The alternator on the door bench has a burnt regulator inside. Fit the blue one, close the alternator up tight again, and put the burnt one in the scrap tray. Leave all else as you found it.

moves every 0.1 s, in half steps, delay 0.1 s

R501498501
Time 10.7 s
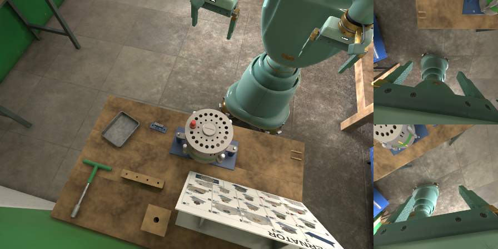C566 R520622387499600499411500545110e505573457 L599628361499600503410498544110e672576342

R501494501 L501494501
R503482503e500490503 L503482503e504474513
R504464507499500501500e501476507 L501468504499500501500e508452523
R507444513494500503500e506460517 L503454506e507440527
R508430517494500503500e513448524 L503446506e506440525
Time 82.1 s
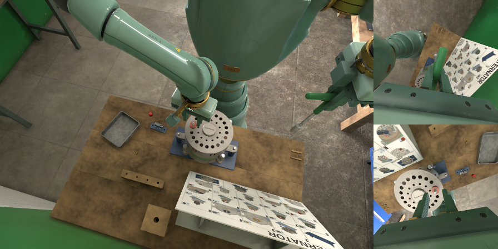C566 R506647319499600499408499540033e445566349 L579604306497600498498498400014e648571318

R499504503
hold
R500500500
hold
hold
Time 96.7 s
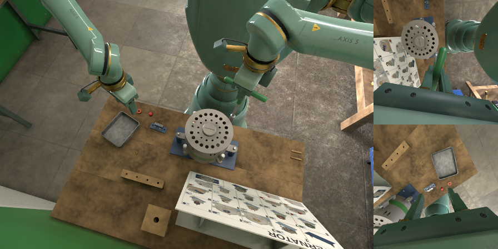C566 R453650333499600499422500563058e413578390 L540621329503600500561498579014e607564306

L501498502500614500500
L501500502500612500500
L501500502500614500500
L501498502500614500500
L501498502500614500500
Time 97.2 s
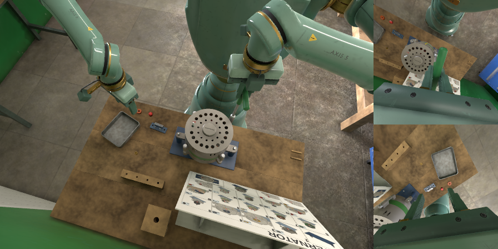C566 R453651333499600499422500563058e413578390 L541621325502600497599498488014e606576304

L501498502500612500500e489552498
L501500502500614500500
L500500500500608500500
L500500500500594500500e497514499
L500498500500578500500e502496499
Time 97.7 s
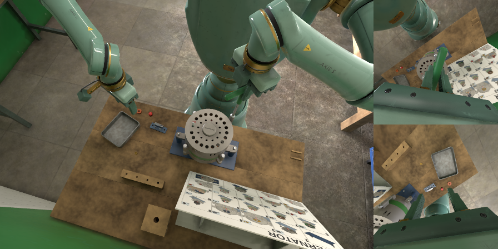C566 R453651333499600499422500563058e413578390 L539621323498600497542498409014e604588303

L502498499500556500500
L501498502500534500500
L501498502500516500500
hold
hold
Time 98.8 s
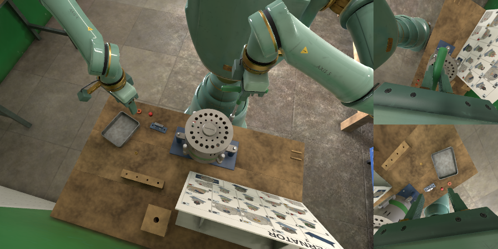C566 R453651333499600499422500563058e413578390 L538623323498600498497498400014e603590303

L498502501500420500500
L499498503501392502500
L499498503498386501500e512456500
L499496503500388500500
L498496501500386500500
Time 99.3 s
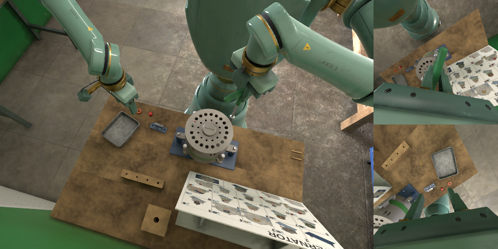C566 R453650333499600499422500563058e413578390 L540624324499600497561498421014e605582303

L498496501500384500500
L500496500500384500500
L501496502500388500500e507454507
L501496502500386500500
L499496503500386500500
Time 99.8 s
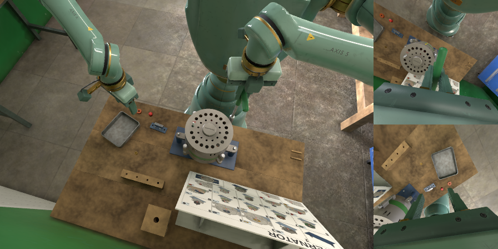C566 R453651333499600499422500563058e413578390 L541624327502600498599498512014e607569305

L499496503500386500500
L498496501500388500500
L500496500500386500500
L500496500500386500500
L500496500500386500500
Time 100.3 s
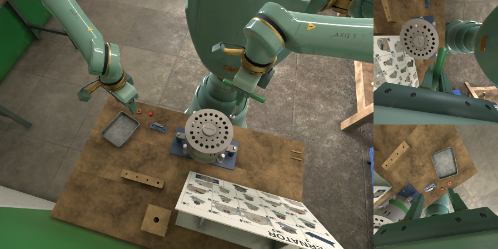C566 R453650333499600499422500563058e413578390 L539624329503600501541498591014e606556309

L500496500500386500500
L500496500500386500500
L501498502498388501500
L501498502499388498500
L500496500500386500500
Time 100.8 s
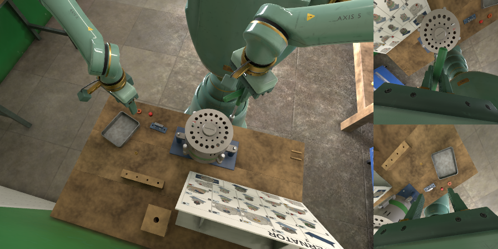C566 R453651333499600499422500563058e413578390 L536624329501600503443498582014e604543315

L501496502500388500500
L501496502500388500500e480456536
L501496502500388500500e486474523
L501496502500386500500e493488511
L501498502500388500500
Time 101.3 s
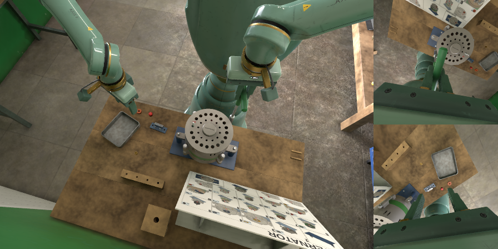C566 R453650333499600499422500563058e413578390 L534624326498600502400498493014e599532324

L501494502500424500500
L501488502500466500500
L501486502
L501488502501530502500
L501494502500574500500
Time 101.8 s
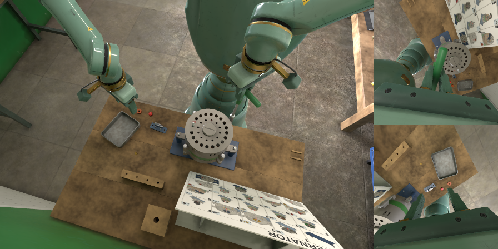C566 R453651333499600499422500563058e413578390 L535622324497600501419498442014e597528328

L502498499500604500500
L500500500500614500500
L500500500500614500500
L499500503500614500500
L499498503500612500500
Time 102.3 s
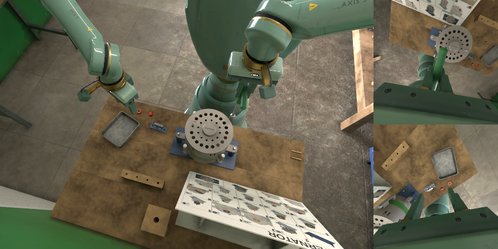C566 R453651333499600499422500563058e413578390 L534621327499600503403498524014e603538318

L500498500499614498500
L500498500499614498500
L500498500500614500500
L501500502500612500500
L502500503500612500500
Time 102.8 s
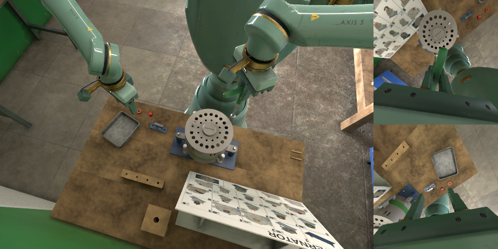C566 R453651333499600499422500563058e413578390 L537621329502600502470498595014e606551310

L499500503500612500500
L499498503500614500500
L499498503500614500500
L501498502500614500500
L501498502500614500500
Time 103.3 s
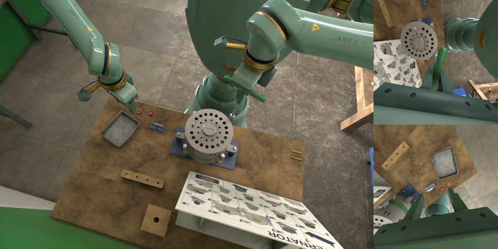C566 R453651333499600499422500563058e413578390 L540621329503600500566498575014e607564306

L501500502500614500500
L501500502500614500500
L501498502498614501500
L501498502498614501500
L501500502500614500500e486552497
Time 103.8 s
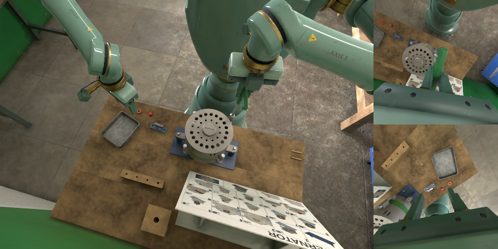C566 R453651333499600499422500563058e413578390 L541621326501600498598499482014e606576303

L500500500500614500500
L500498500500614500500
L501498502500604500500e491524501
L501498502500590500500e496512500
L500498500500570500500e500504500
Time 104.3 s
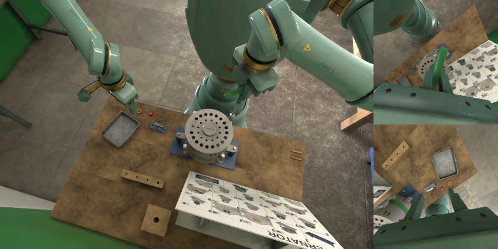C566 R453650333499600499422500563058e413578390 L539621323498600498537499407014e603587303

L502500499500550500500e500498500
L500500500500530500500
L501498502
hold
hold
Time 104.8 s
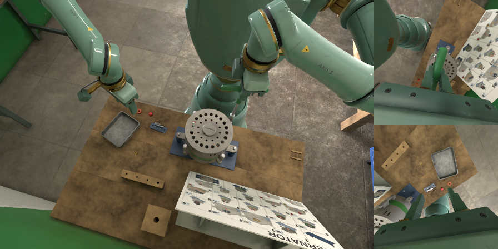C566 R453651333499600499422500563058e413578390 L538621323498600499497499400014e603588303

hold
hold
L503502501
L503504501
L503508501
L502508499498490501500
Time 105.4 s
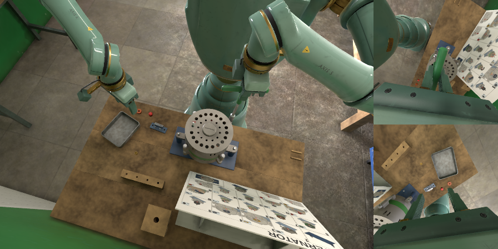C566 R453651333499600499422500563058e413578390 L538622323498600499498499400014e604588303

L500506500498450501500
L501500502500410500500
L501498502500390500500
L500498500500388500500
L500498500499388498500
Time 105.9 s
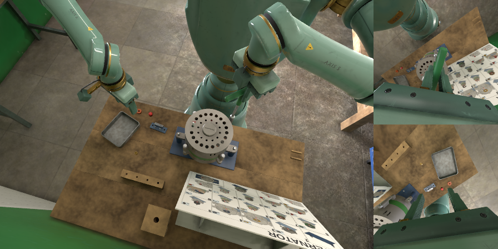C566 R453650333499600499422500563058e413578390 L540624323498600497558499419014e606583303

L498496501499388498500
L500496500499386498500e502454506
L500496500499386498500
L500496500500386500500
L501496502499388498500
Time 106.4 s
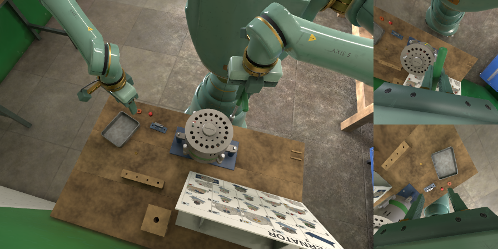C566 R453651333499600499422500563058e413578390 L541624326502600498600498508014e607571304

L501496502497388499500
L501496502499386498500
L502496499499386498500
L502496499499386498500
L502496499499386498500
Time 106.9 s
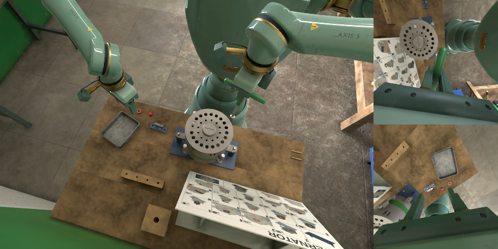C566 R453651333499600499422500563058e413578390 L540624329502600501545498589014e607557308

L500496500499386498500
L500496500499386498500
L500496500499388498500
L502496499499388498500
L503498501499386498500
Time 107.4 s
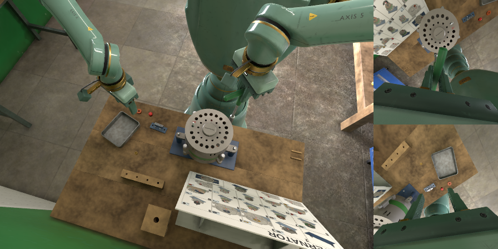C566 R453651333499600499422500563058e413578390 L536623329501600504446497584014e605544315

L503496501499386498500
L503496501499386498500
L503496501499388498500e482468528
L503496501499388498500e490486514
L503498501499388498500e492490510
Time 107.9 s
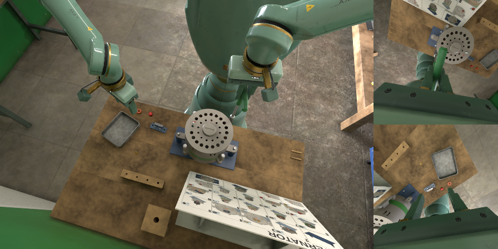C566 R453650333499600499422500563058e413578390 L535623326497600503400497497014e601532323

L502496499499396498500e489486516
L501492502499436498500
L501488502
L501486502499502498500
L501492502499542498500
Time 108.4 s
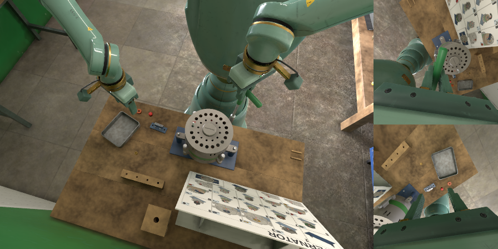C566 R453650333499600499422500563058e413578390 L535622324497600501419498442014e599529326

L500496500500586500500
L500498500500610500500
L500500500500612500500
L499500503500612500500
L499500503500614500500
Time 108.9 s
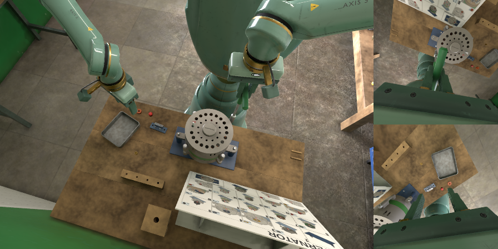C566 R453651333499600499422500563058e413578390 L535621327499600502402498519014e603538319

L498498501500614500500
L500498500500614500500
L500498500500612500500
L501500502499614498500
L499500503499612498500
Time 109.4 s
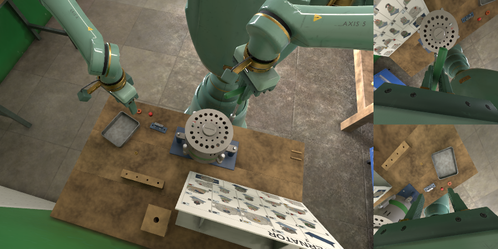C566 R453650333499600499422500563058e413578390 L537621329501600502466498594014e607551311

L499498503500614500500
L501498502500612500500
L501498502500614500500
L501498502499614498500
L501498502500614500500
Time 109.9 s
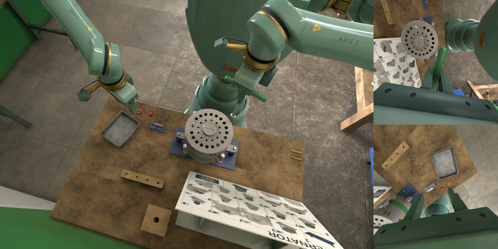C566 R453650333499600499422500563058e413578390 L540621329503600500563499578014e608564306

L501500502500614500500
L501500502500612500500
L501500502500614500500
L501498502500612500500
L500498500500614500500
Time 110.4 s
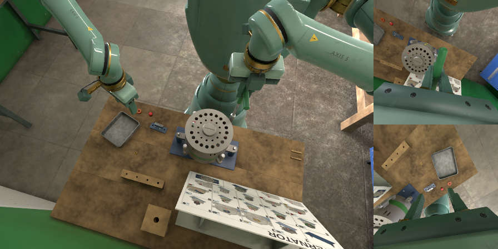C566 R453651333499600499422500563058e413578390 L541621326501600498599498486014e607576303

L500500500500614500500e489550498
L501500502500614500500
L501500502498612501500
L501498502498600501500e496514500
L501498502500586500500e500502500
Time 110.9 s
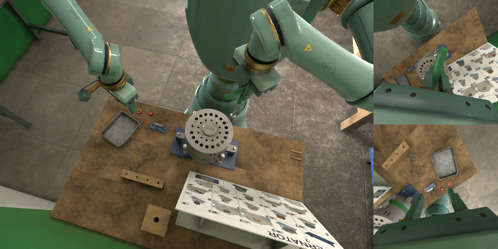C566 R453651333499600499422500563058e413578390 L539621323498600497540498408014e604588303

L502498499500564500500e500496500
L500500500500544500500
L500498500500522500500e500494500
L501498502500508500500
hold
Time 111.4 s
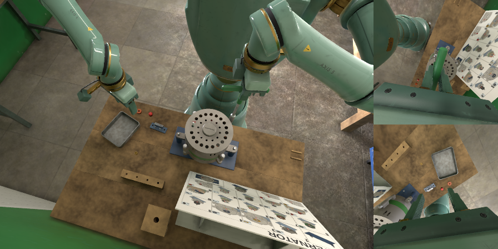C566 R453650333499600499422500563058e413578390 L538621323497600498498498400014e604588303

hold
L500498500500500500500
hold
hold
L499500503
L498502504
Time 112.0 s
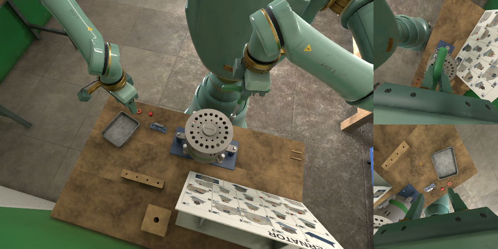C566 R453651333499600499422500563058e413578390 L538621323497600498497498400014e604587303

L498506504
L499508503500496500500
L501506502500460500500
L501500502501416502500
L501498502501392502500
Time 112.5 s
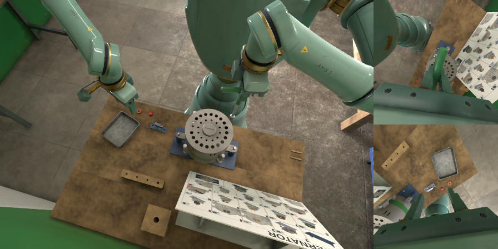C566 R453651333499600499422500563058e413578390 L538623323498600498508498400014e604587303

L499496503500386500500
L498496501502386499500e507454503
L498496501502386499500
L501498502500388500500
L501496502500388500500
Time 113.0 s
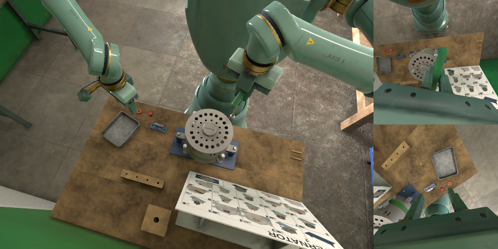C566 R453651333499600499422500563058e413578390 L541623325500600497589498454014e606575304

L499496503500386500500
L498496501500386500500
L498496501500386500500
L498496501500386500500
L498496501500388500500
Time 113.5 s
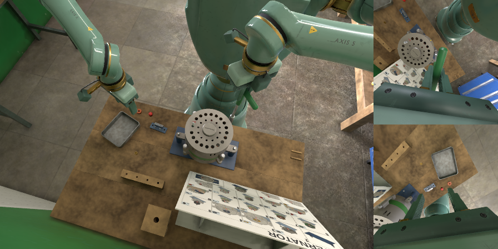C566 R453651333499600499422500563058e413578390 L541623328503600499585498553014e607561307

L500496500501386502500e497456518
L500496500501386502500
L500496500498386501500
L500496500500386500500
L501496502500386500500
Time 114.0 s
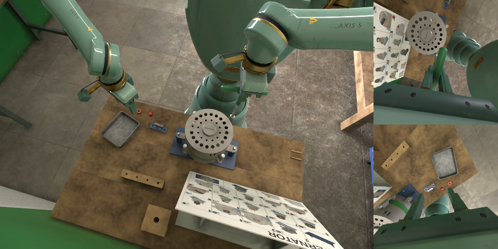C566 R453650333499600499422500563058e413578390 L538623330502600502499498600014e605549312

L503496501500388500500
L503498501500386500500
L501498502499386498500
L499498503499388498500
L501496502499386498500e482466531
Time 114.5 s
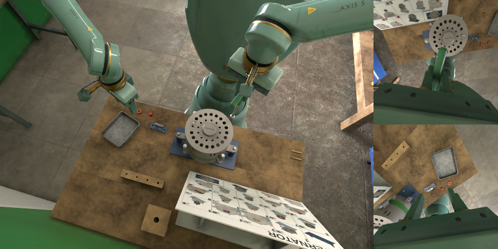C566 R453650333499600499422500563058e413578390 L535623328499600503414498550014e602536320

L501496502500386500500e493488511
L503496501500386500500e498496504
L503496501501392502500
L501492502500428500500
L499488503
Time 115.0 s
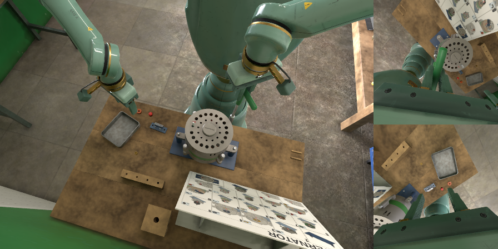C566 R453651332499600499422500563058e413578390 L535623324497600501411498454014e599530325

L499486503
L500490500500534500500
L502496499500578500500
L502500499500604500500
L500500500502612499500
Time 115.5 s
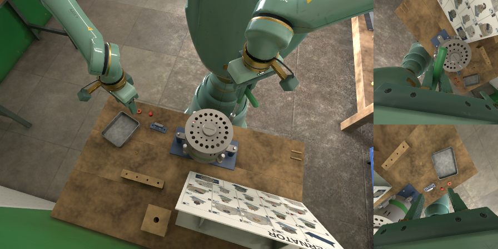C566 R453650333499600499422500563058e413578390 L534621325498600501406498465014e600531324

L498498501502614499500
L498498501500612500500
L501498502500614500500
L501498502500614500500
L501498502500612500500
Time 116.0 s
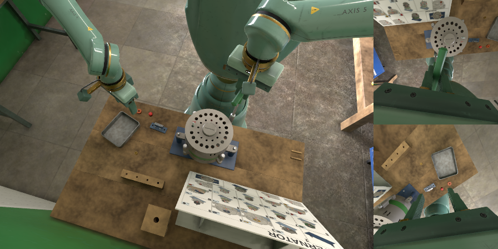C566 R453651333499600499422500563058e413578390 L535621328500600503422498562014e605544314

L498498501500614500500
L499500503500616500500
L499500503500614500500
L501500502500612500500
L501498502500614500500
